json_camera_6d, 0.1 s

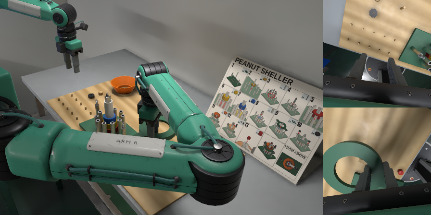R -27 85 952, -1 84 55, -34 51 -79, 25. L -354 -159 1200, -1 84 54, 75 37 -56, 44. Camera 723, 1 -84 -54
{"right": {"position": [-0.027, 0.085, 0.952], "rotation": [0.942, 0.194, -0.273, -0.335, 0.510, -0.792], "gripper": 0.025}, "left": {"position": [-0.354, -0.159, 1.200], "rotation": [0.667, -0.399, 0.629, 0.745, 0.368, -0.556], "gripper": 0.044}}

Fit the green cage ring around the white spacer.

{"right": {"position": [-0.028, 0.061, 0.937], "rotation": [0.968, 0.143, -0.204, -0.249, 0.530, -0.811], "gripper": 0.000}, "left": {"position": [-0.354, -0.159, 1.200], "rotation": [0.667, -0.400, 0.629, 0.745, 0.368, -0.556], "gripper": 0.044}}
